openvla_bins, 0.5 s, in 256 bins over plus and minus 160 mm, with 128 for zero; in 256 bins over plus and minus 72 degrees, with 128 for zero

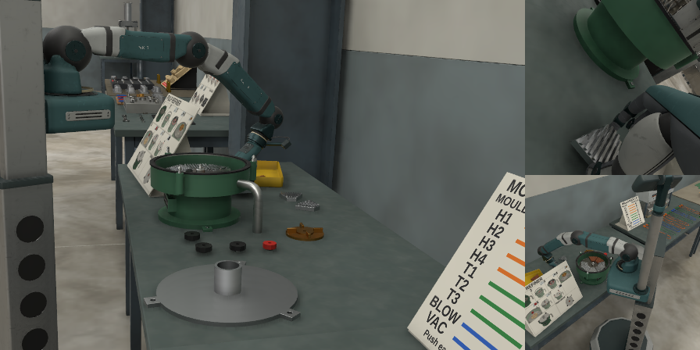R -66 37 1851, -12 95 30, -70 13 -70, 30, tips 15 15 124, 15 76 125, 6 45 63. Base. Camera 482, 4 -97 -23

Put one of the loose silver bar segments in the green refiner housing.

128 42 90 127 131 128 40 127 129 127 128 127 127 128 128 128 128 128 128
